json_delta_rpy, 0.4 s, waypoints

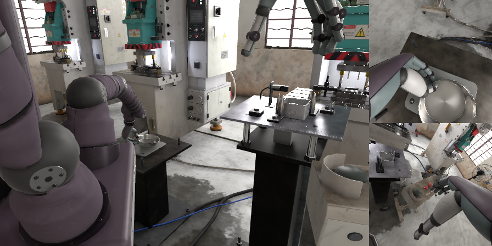R 475 -164 697, 0 0 -100, 100 0 0, 114, tips 15 -24 137, 21 109 141, 4 109 141, -13 110 136, -28 111 118. L 156 932 69, 51 30 -80, 84 -1 54, 0, tips 16 -35 139, 21 -48 140, 5 -49 140, -13 -43 136, -28 -46 121. Camera 233 -590 738, 14 92 -35, 99 -16 -3

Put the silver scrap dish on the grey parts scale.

{"right": {"position": {"x": 0.2, "y": 0.0, "z": 0.0}, "rotation": {"roll": 0.1, "pitch": 0.0, "yaw": 0.0}}, "left": {"position": {"x": -0.5, "y": 1.9, "z": -10.0}, "rotation": {"roll": 0.3, "pitch": -0.3, "yaw": 0.0}, "thumb": {"thumb_x": 1.9, "thumb_y": -27.1, "thumb_z": -11.9}, "index": {"index_x": -1.4, "index_y": 10.8, "index_z": -5.0}, "middle": {"middle_x": -0.3, "middle_y": 11.1, "middle_z": -6.4}, "ring": {"ring_x": 0.8, "ring_y": 1.3, "ring_z": -0.5}}}
